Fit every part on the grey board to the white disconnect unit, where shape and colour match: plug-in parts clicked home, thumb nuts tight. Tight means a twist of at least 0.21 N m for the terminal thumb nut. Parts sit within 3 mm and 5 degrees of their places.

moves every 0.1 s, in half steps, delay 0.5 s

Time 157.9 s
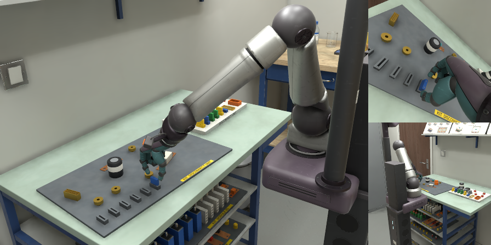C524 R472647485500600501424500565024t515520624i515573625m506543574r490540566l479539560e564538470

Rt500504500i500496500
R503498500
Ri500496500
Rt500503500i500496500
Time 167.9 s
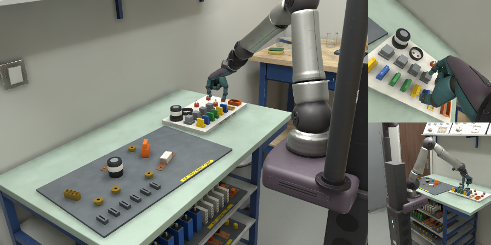C524 R526634615500600500419500558036t515512624i515582625m506543574r490540565l478539560e586532538

R410498395
R411498394
R411498394
R413498393
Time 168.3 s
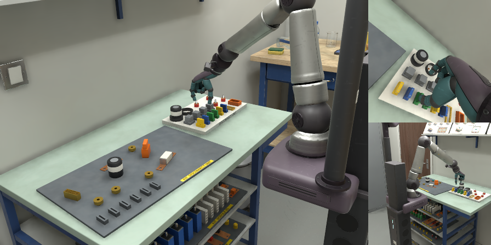C524 R510632597500600500419500558038t515510624i515583625m506543574r490540566l478539560e581529529

R414498392
R416498390
R416500390
R416498390
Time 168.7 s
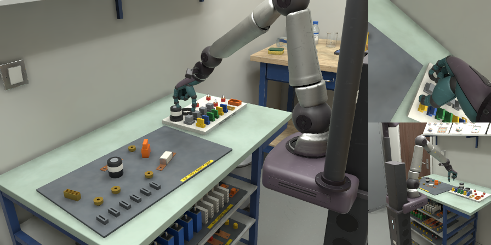C524 R493632579500600500419500558038t515510624i515583625m506543574r490540566l478539560e574528521

R419500388
R420498390
R422498388
R422498388
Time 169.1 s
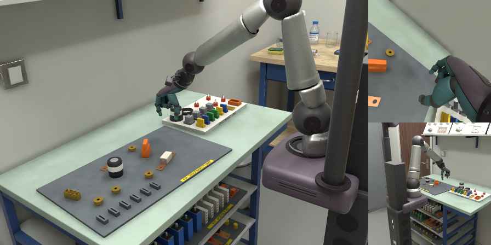C524 R477632560500600500419500558038t515510624i515583625m506543574r490540566l478539560e566530512

R424500387
R428502389
R434510397
R443518410
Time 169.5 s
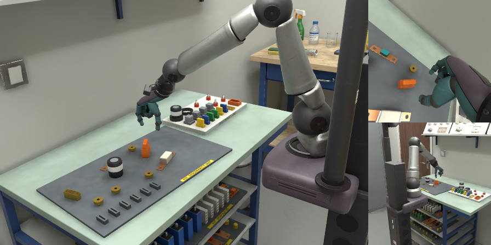C524 R462632540500600500419500558038t515510624i515583625m506543574r490540566l478539560e557533502

R458528432
R474532452
R486524475
R497512490
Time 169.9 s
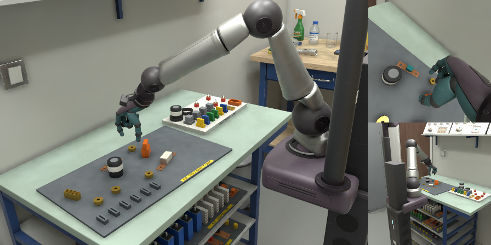C524 R448632520500600500419500558038t515510624i515583625m506543574r490540566l478539560e549538493

hold
hold
hold
hold
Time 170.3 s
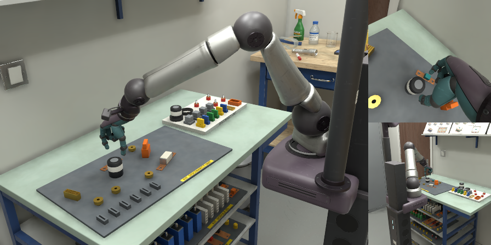C524 R439636506500600500419500558038t515510624i515583625m506543574r490540566l478539560e542544486

hold
hold
R504498502
hold
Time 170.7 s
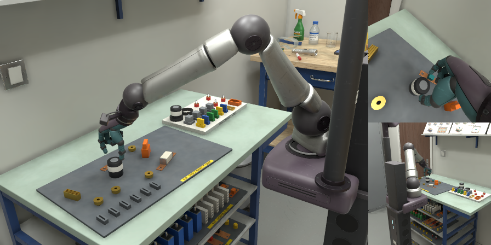C524 R438638505500600500419500558038t515510624i515583625m506543574r490540566l478539560e541545485

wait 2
R503508500
R503518500
R503526500
R503526500
R503526500
R503526500
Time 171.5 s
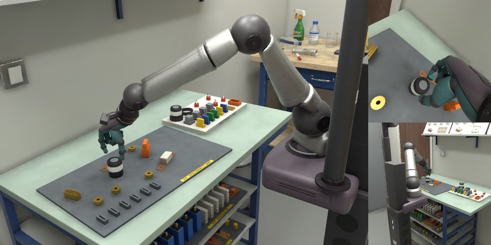C524 R438638505500600500419500558038t515510624i515583625m506543574r490540566l478539560e541545485

R503526500
R503524500
R503516500
hold
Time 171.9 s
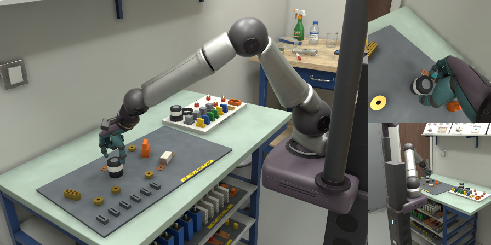C524 R438643505500600500419500558038t515510624i515583625m506543574r490540566l478539560e540546484

hold
Rt500506500i500495500
hold
Rt500506500i500495500
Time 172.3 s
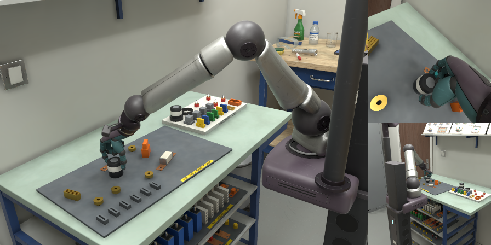C524 R438648505500600500419500558038t515510624i515583625m506543574r490540566l478539560e538548483

Rt500504500i500495500
Rt500503500i500495500
Rt500499500i500499500
Rt501505499i501494499l501500499
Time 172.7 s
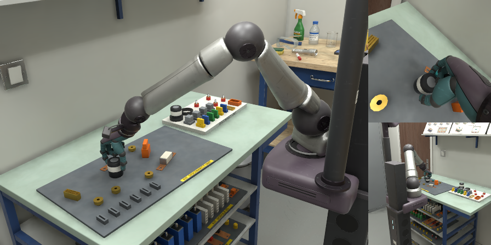C524 R438648505500600500419500558034t515513624i515581625m506543574r490540566l478539560e537549483

Rt501512498i502489498m500500497r500500497l501500497
Rt501516497i502485497
Rm500500497r500500497l501500497
Rt501516497i501484497m500500497r500500497l501500497
Rm500500497
Rm500500497r500500497l500500498
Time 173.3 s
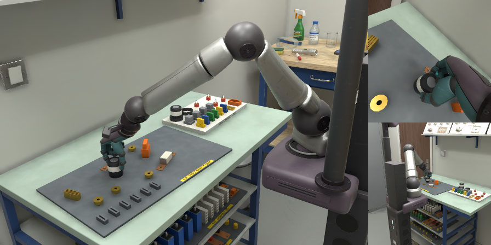C524 R438648505500600500419500558027t515517624i515576625m506543574r490540566l479539559e537549483

Rm500500497r500501497l500500498
R503494500
R504476502m500500497r500501498l500501498
R505454504
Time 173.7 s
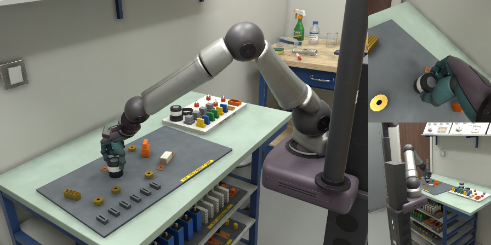C524 R438648505500600500419500558026t515518624i515575625m506543569r490540561l479539555e537549483

R511430517
R518416534m500501499r499501499l500501499
R531412560
R542418581
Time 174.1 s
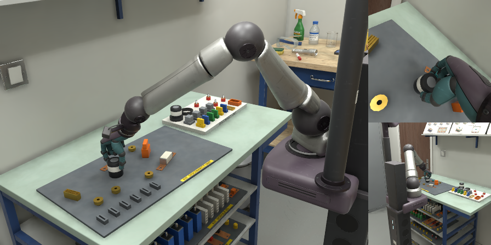C524 R438648505500600500419500558026t515518624i515575625m506543566r490541558l479539553e537549483

R553436603m500501499r500502499l500501500
R558454612
R560474618
R561486619
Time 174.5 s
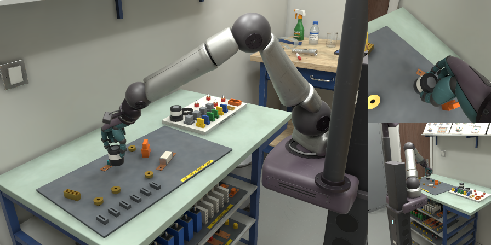C524 R440636509500600500419500558026t515518624i515575625m506544564r490542557l479541551e542544486

R564494623
R564496623
R564496623
R561496622
